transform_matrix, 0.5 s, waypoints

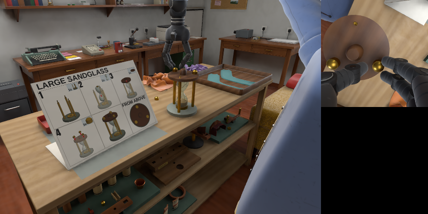R 677 -186 229, 0 0 -100, 92 40 0, 24, tips 0 -24 177, 15 22 178, -15 22 178. Base. Camera 24 578 493, 64 -64 -44, -71 -70 -1
matrix: -0.402 0.916 -0.002 0.677 0.916 0.402 0.000 -0.186 0.000 -0.002 -1.000 0.229; gripper: 0.024; thumb: 0.000 -0.024 0.177; index: 0.015 0.022 0.178; middle: -0.015 0.022 0.178
base: 0.000 0.000 0.000

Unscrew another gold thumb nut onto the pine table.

matrix: -0.281 0.960 -0.003 0.677 0.960 0.281 -0.001 -0.186 0.000 -0.003 -1.000 0.219; gripper: 0.023; thumb: 0.000 -0.023 0.177
